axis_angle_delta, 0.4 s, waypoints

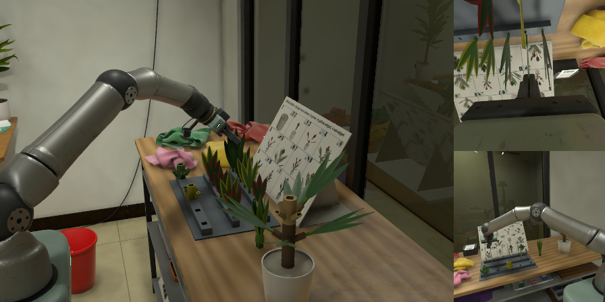R 677 495 159, 70 0 -71, 0 100 1, 1. Base. Camera 229 -918 703, 26 89 -37, 96 -29 -2

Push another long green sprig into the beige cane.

position: -4.0 -1.8 7.0; rotation: -0.92 0.21 -0.33 0.5; gripper: 0.0
base: 0.0 -0.1 0.0
